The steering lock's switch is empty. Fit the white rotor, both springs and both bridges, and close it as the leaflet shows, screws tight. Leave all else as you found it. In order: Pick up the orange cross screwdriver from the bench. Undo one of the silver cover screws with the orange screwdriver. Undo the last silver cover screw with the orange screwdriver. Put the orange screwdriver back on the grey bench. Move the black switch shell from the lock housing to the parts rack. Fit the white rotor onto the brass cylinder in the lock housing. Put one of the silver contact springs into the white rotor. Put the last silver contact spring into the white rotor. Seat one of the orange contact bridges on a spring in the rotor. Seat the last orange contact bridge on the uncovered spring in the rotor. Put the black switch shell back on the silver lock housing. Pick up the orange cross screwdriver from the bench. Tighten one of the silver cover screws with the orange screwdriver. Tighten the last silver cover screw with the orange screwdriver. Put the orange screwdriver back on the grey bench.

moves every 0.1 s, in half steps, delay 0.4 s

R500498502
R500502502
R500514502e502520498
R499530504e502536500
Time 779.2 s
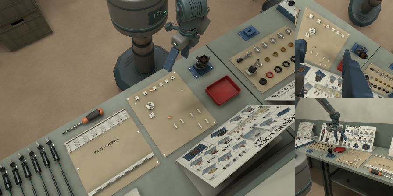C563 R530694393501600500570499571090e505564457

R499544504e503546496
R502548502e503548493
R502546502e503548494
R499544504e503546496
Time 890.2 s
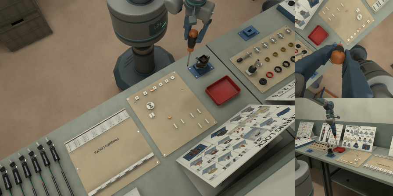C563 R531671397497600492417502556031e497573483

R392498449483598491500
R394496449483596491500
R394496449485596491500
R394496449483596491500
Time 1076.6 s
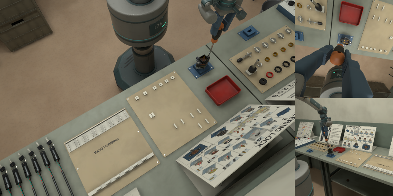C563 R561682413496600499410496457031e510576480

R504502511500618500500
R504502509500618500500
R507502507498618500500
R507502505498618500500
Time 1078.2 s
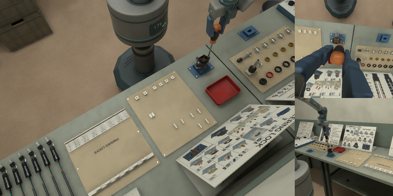C563 R566683414504600500597496524031e510576480

R489500496498618500500
R488500498498618500500
R488500500498618500500
R487500502500618500500
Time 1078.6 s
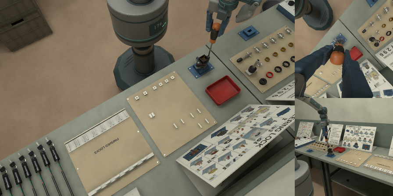C563 R566683412503600497580496440031e510576480

R487500504500618500500
R489500506498610502500
R493500507500570502500
hold
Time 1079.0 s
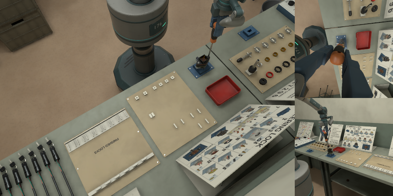C563 R564683411500600496503496400031e510576480

hold
hold
hold
R498498502
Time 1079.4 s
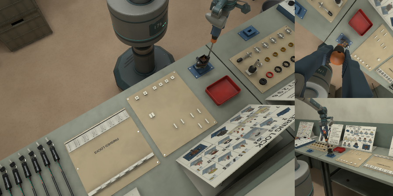C563 R562683412497600497443496418031e510576480

R498494502500492502500
R502494500500450502500
R507496497502406500500
R509498498502384500500
R508498500502382500500
R507496503500382502500
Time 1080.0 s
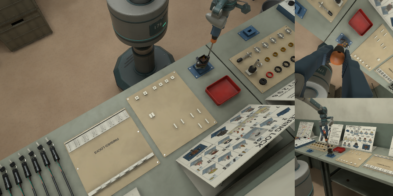C563 R562682412497600497448496414031e510576480

R509496506500382502500
R507498507502380500500
R507498507502380500500
R504498509502382500500
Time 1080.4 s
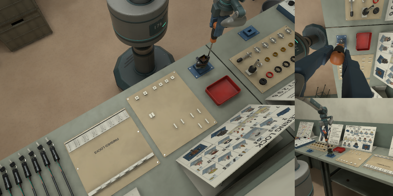C563 R564682411500600496530496405031e510576480

R502498513502382502500
R500498512502380500500
R498498512502380500500
R496498511502382500500
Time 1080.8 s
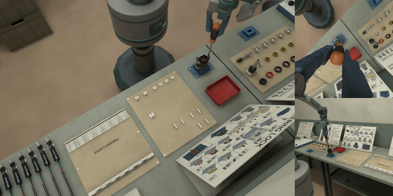C563 R566682412503600498593496464031e510576480

R494498511502382500500
R492496509500382500500
R491496506500382500500
R489496506500380502500
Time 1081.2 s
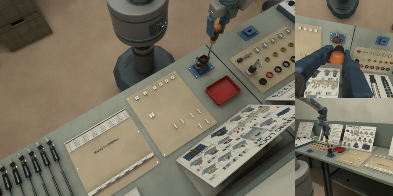C563 R566682415503600502586496550031e510576480

R487498504502380502500
R487498502502382502500
R488498498502382500500
R489496496500382500500
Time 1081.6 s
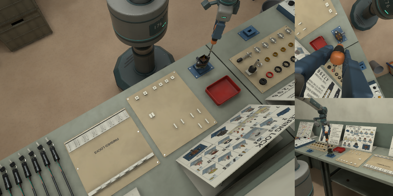C563 R565682416501600504515496599031e510576480

R491498494500390502500
R494500497500430502500
R498504502500482500500
R501502504498546500500
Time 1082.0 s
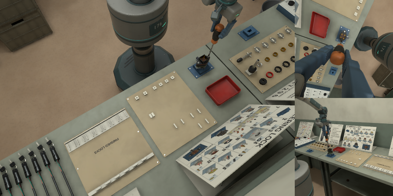C563 R562682416498600504432496574031e510576479

R505500507498596502500
R509500508498616500500
R509500506498618500500
R507500503498620500500
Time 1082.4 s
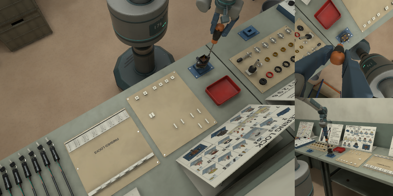C563 R562683415497600502411496545031e510576479

R508500502498620500500
R509500498496620499500
R507500495496620499500
R505500495498620500500
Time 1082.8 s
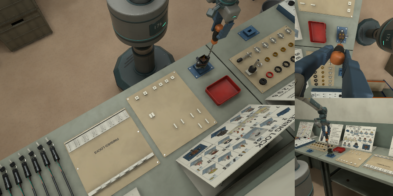C563 R564683416499600504475496597031e510576479

R503500493496620499500
R502500492496620499500
R500500490498618500500
R498500489498618500500
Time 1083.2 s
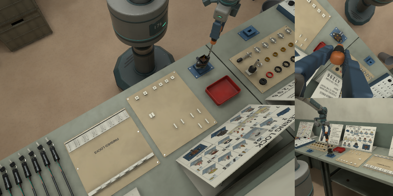C563 R566683415502600503560496580031e510576479

R496500491496620501500
R491500492496620501500
R489500494496618499500
R489500496498618500500
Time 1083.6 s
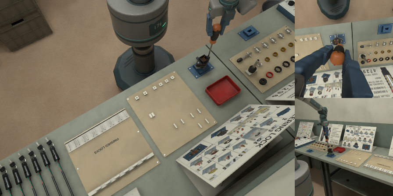C563 R567683413504600500600496503031e510576479

R488500498498620502500
R488500500498620502500
R487500502498618500500
R487500506498618500500
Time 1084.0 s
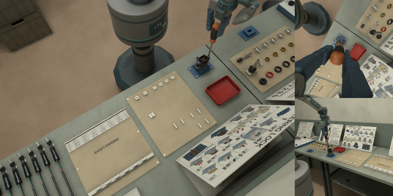C563 R565683411502600497565496424031e510576479

R489500506498612502500
R493500505498570502500
hold
hold
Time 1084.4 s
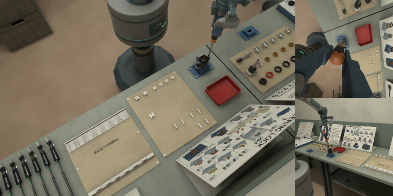C563 R563683411499600496481496402031e510576479

hold
hold
hold
hold
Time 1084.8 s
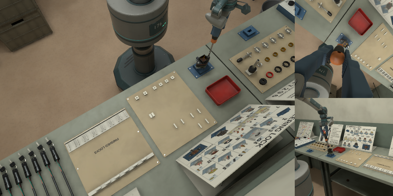C563 R562683412497600497442496418031e510576479

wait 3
R498498502500500502500
R498494502500492500500
R500494500500450500500
R505494497500404502500
R509496498500384502500
R510498500502382502500
R510498502502382502500
R507498503502382500500
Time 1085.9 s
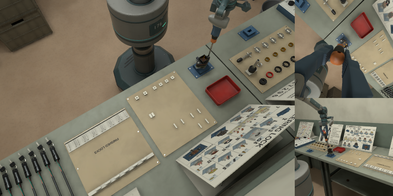C563 R563682411498600496465496407031e510576480

R507498507502380500500
R506498509500380500500
R504498511500380502500
R502498511502382502500
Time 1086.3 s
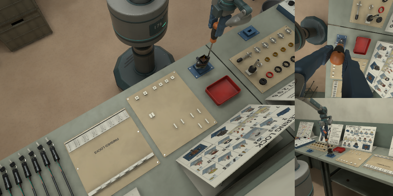C563 R565682411501600496550496414031e510576479

R500498510502382502500
R498498512502382502500
R496498511502380500500
R494498511502380500500
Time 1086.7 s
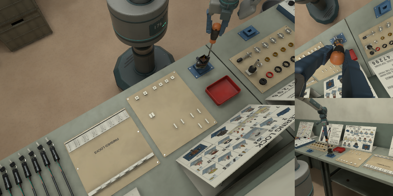C563 R566682413503600498599496486031e510576480

R490498508502382502500
R490498508500382502500
R489498506502380502500
R487496504502380502500
